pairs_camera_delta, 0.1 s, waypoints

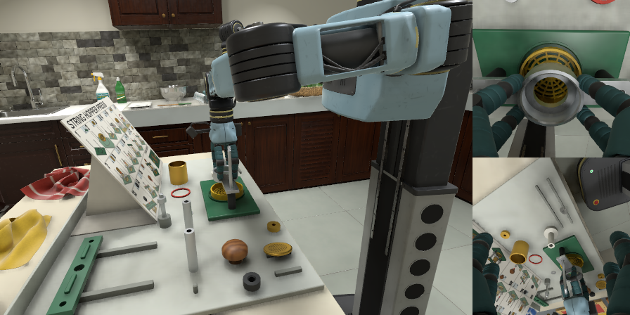R -24 -210 959, -4 99 9, 95 6 -30, 112, tips 18 -66 131, 19 66 131, -19 66 131, -19 -66 131. L -31 33 738, 4 94 34, -22 -32 92, 51, tips 19 33 130, 19 -34 131, -19 -35 131, -19 34 131. Base. Camera 377, -4 -94 -34

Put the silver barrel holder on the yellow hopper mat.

R: position x=+0 y=-1 z=-1 rotation rx=+0.2 ry=+0.0 rz=+0.0 thumb thumb_x=+0 thumb_y=+0 thumb_z=+0 index index_x=+0 index_y=+0 index_z=+0 middle middle_x=+0 middle_y=+0 middle_z=+0 ring ring_x=+0 ring_y=+0 ring_z=+0 | L: position x=+0 y=+0 z=+0 rotation rx=+0.2 ry=+0.0 rz=-0.2 grip=-15 thumb thumb_x=+0 thumb_y=-2 thumb_z=-1 index index_x=+0 index_y=+4 index_z=+0 middle middle_x=+0 middle_y=+4 middle_z=+0 ring ring_x=+0 ring_y=-4 ring_z=+0 | base forward=+1 left=+0 turn_left=+0.0
